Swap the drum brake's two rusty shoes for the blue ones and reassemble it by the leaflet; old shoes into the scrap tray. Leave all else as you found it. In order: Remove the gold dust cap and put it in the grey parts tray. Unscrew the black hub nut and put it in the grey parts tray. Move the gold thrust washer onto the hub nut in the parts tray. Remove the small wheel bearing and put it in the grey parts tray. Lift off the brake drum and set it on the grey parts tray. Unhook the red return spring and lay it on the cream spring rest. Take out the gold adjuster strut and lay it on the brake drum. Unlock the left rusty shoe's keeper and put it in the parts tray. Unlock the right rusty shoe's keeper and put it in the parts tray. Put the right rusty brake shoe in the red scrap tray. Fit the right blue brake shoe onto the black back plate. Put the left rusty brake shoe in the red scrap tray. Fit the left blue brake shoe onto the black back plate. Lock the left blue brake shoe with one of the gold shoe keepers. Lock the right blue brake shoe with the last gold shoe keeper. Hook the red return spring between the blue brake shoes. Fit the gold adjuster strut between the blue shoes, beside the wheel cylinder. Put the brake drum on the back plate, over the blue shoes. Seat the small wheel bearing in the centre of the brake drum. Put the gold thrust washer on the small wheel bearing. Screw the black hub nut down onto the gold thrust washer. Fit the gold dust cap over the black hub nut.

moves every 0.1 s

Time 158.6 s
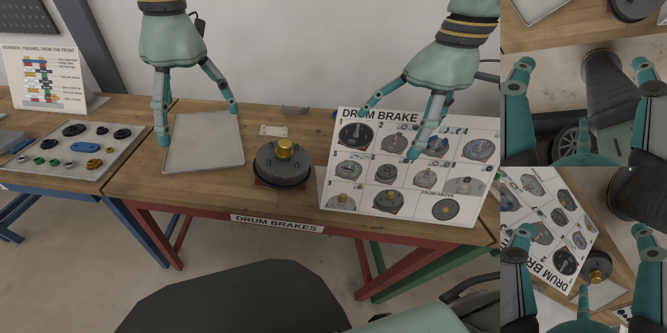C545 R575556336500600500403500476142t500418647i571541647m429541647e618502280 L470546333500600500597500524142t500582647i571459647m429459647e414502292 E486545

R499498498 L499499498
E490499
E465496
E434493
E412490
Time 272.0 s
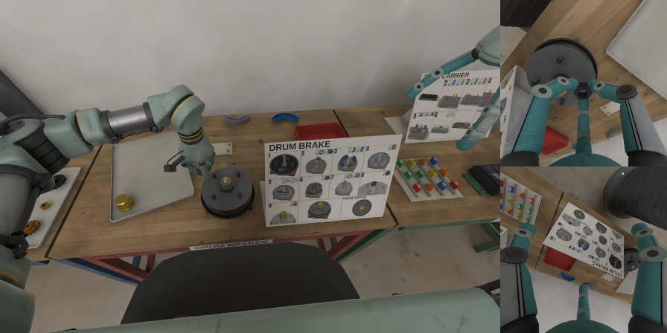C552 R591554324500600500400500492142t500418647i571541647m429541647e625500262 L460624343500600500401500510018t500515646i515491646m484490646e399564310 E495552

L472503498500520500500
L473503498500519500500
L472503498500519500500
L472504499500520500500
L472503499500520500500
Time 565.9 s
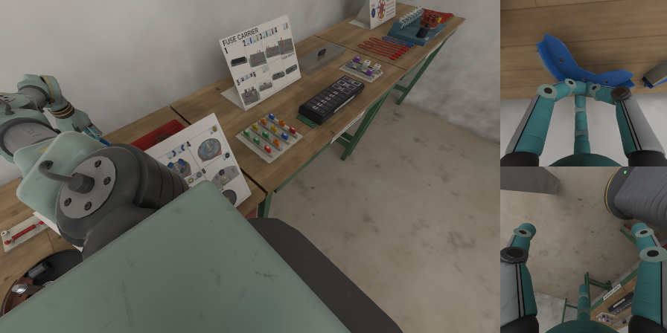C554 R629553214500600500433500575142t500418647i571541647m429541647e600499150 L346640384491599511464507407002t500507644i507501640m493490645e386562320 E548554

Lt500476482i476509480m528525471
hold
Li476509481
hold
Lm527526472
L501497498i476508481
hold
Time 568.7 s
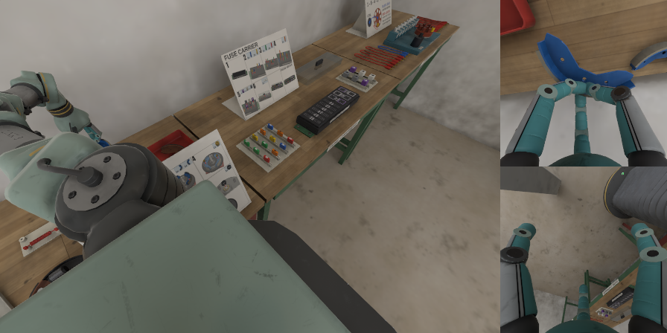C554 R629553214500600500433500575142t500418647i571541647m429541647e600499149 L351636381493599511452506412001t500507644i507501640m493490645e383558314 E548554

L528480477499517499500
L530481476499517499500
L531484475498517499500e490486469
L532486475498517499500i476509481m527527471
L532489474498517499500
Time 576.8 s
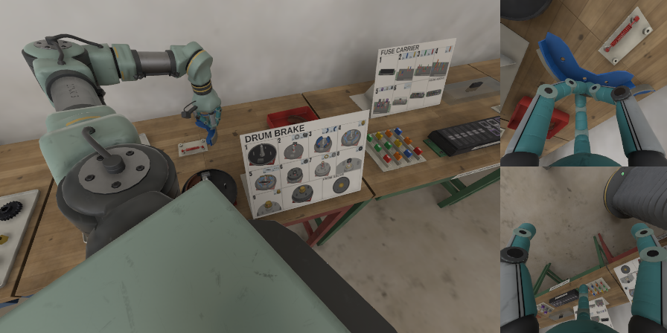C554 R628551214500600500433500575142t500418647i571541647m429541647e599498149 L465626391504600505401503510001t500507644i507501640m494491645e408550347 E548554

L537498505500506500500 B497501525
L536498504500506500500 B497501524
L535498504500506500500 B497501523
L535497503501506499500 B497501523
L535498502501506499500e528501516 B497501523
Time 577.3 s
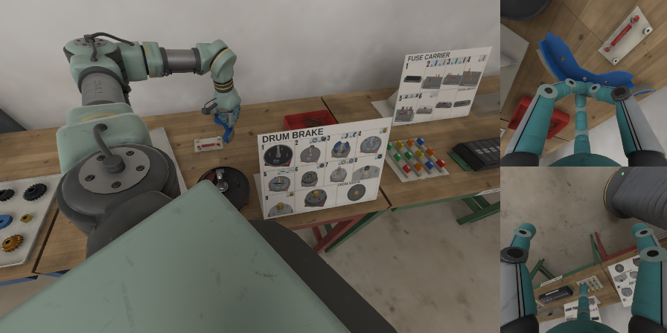C554 R628551213500600500433500575142t500418647i571541647m429541647e598498149 L481626394504600504402503519001t500507644i507501640m494491645e420552355 E548554

L534497501500505500500 B498501522
L533497501500505500500 B498501521
L532498501500505500500 B498501520
L530498500500505500500 B497500520
L529498499500505500500 B497500519
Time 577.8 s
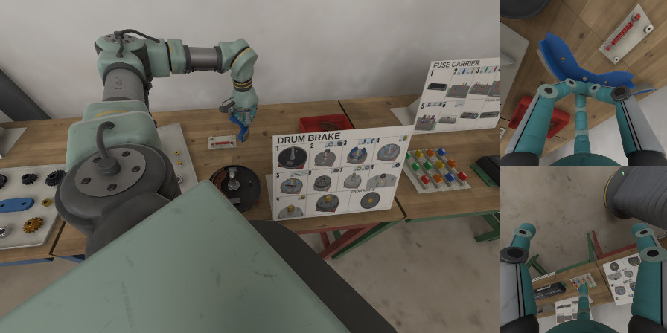C554 R628551213500600500433500575142t500418647i571541647m429541647e598498149 L495626395505600504404504527001t500507644i507501640m494491645e431553360 E548554

L527497498500504500500 B498501518
L526497498501504500500 B498501517
L525498499501504500500 B498501517
L524498499500504500500 B498500516
L522498498500504500500 B499500514
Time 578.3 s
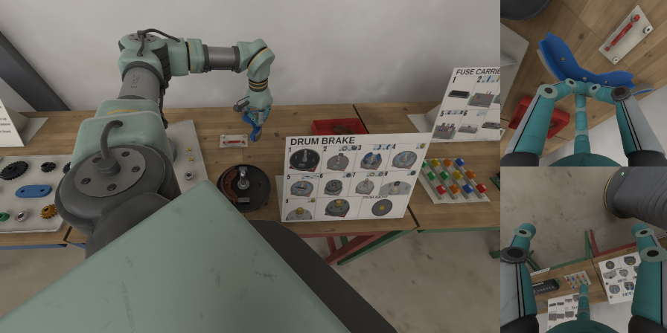C554 R628551213500600500433500575142t500418647i571541647m429541647e598498149 L507626395505600504406503533001t500507644i507501640m494491645e441554363 E548554

L520498498500503500500 B498501513
L519498497500503500500 B498501512
L516498498500503500500 B499500511
L515498497 B499500510
L514498497500502500500 B499501509
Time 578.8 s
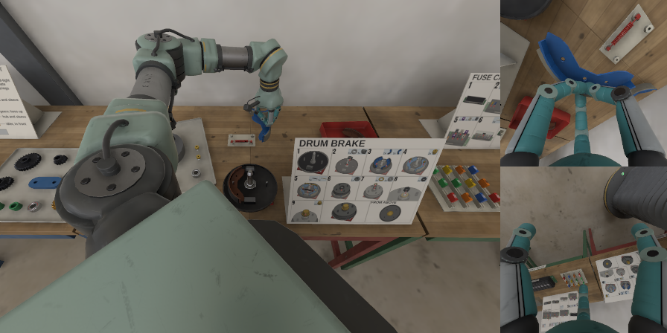C554 R628551213500600500433500575142t500418647i571541647m429541647e598498149 L516626394505600503407503538001t500507644i507501640m494491645e448554365 E548554

L512498498 B499500508
L509498498500502500500 B499500507
L508497498 B499500506
L506497497 B500500504
L504498499 B500500502
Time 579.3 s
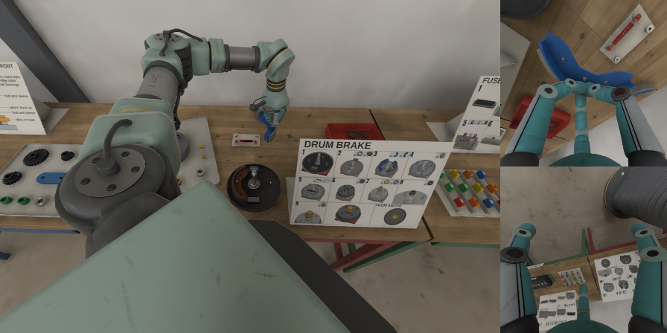C554 R628551213500600500433500575142t500418647i571541647m429541647e598498149 L520626394505600503408503540001t500507644i507501640m494491645e452554366 E548554

B500500501
L501498499
hold
hold
hold
L500499490500499500500
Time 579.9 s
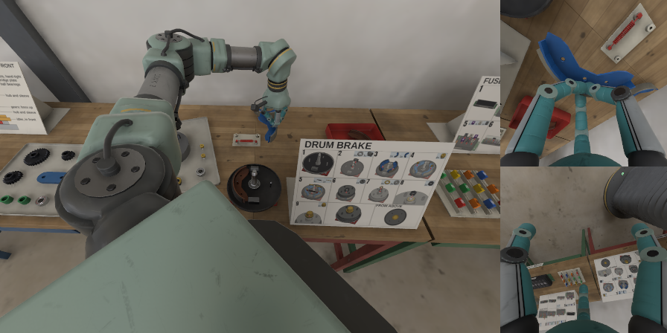C554 R628551213500600500433500575142t500418647i571541647m429541647e598498149 L521626394505600503408503540001t500507644i507501640m494491645e453554366 E548554

L501500481500498500500
L500501469e495499499
L498501462500500500500e494499499
L498502455500502500500
L498504452500503500500
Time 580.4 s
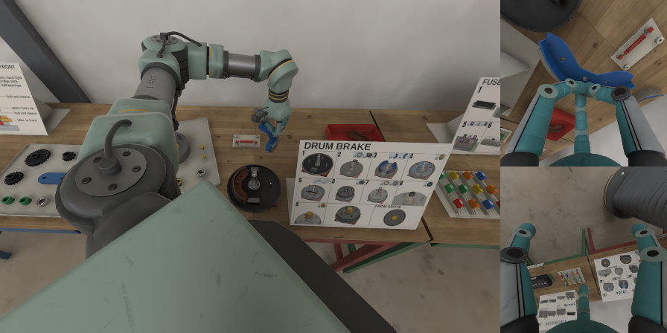C554 R628552213500600500433500575142t500418647i571541647m429541647e598498149 L521628381505600504408503539001t500507644i507502640m494491645e450555365 E548554

L498505450500504500500
L497506450500505500500
L497508452499505500500
L498510455499506500500
L498509460499507500500
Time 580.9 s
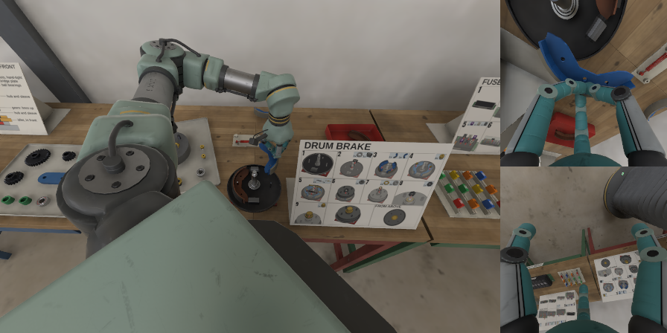C554 R628552213500600500433500575142t500418647i571541647m429541647e598498149 L520632360505600503411503545001t500507644i507502640m494491645e448558365 E548554

L498509463500508500500
L497507467500508500500
L497506471500507500500
L497505476499506500500
L497504480499506500500
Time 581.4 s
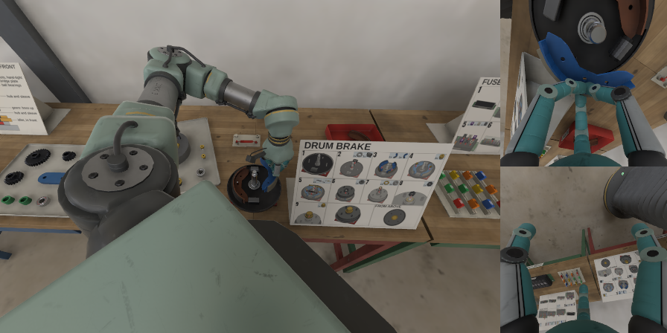C554 R628552213500600500433500575142t500418647i571541647m429541647e598498149 L519635346506600503417503555001t500507644i507502640m494491645e450561365 E548554

L498504484
L498503489500503500500
L499501493
hold
hold
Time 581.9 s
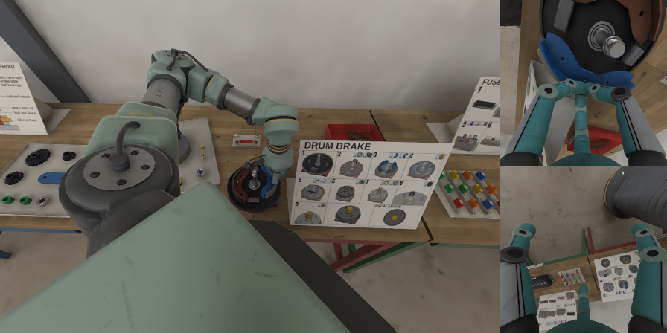C554 R628552213500600500433500575142t500418647i571541647m429541647e598498149 L519637342506600502419504559001t500507644i507502640m494491645e451563365 E548554

hold
hold
hold
L499499500
L498499500
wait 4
L499500499
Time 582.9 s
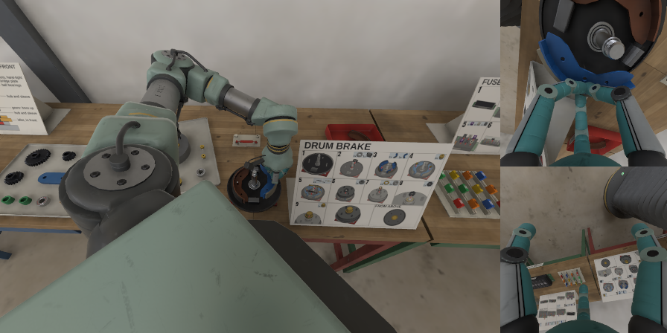C554 R628552213500600500433500575142t500418647i571541647m429541647e598498149 L519637342506600502419504559001t500507644i507502640m494491645e451563365 E548554

L499502499501500500500
L499504499
L498504498
L498505498501500500500e504500500
L498504498
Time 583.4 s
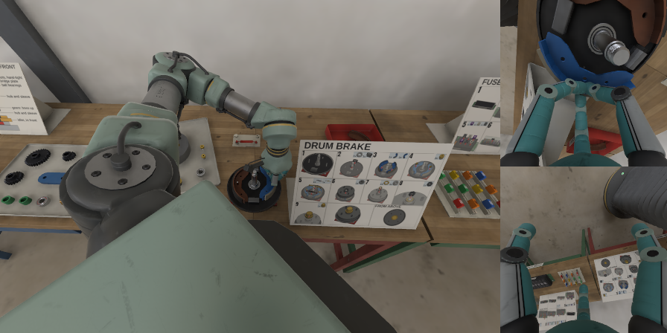C554 R628553213500600500433500575142t500418647i571541647m429541647e598499149 L518640341506600503419503559001t500507644i507502640m494491645e451564365 E548554

L499502499
hold
L499499499
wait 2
L499499499
hold
L499500499
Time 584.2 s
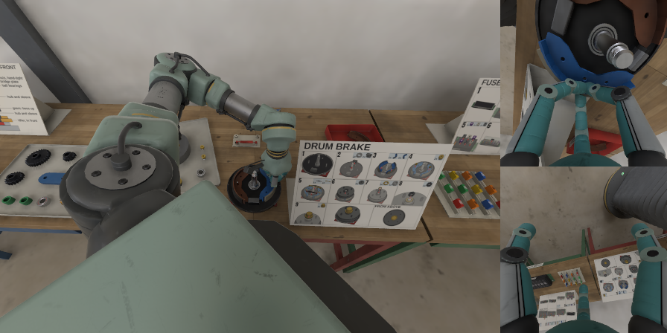C554 R628553213500600500433500575142t500418647i571541647m429541647e598499149 L518641341506600503419503559001t500507644i507502640m494491645e452564365 E548554

L500500500
L500501500
hold
L499500499
L499500499
